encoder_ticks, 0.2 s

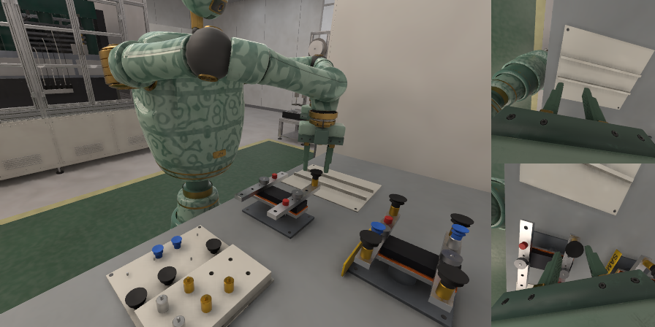R joints 103 -3 -107 70 -105 91 -77, 488 58 143, 1 0 -100, 86 51 1, 44. L joints 106 65 -107 129 118 -98 4, 367 271 150, 0 0 -100, 100 1 0, 37. Torso joints 365. Base. Camera 754 -508 393, -63 67 -38, 72 69 2
3215,2014,832,2844,857,3083,1173,44,3253,2783,829,3512,3393,937,2090,37,365,0,0,2048

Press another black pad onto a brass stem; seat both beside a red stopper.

3255,2095,837,2950,863,3089,1156,44,3253,2781,828,3512,3393,937,2092,37,365,0,0,2048
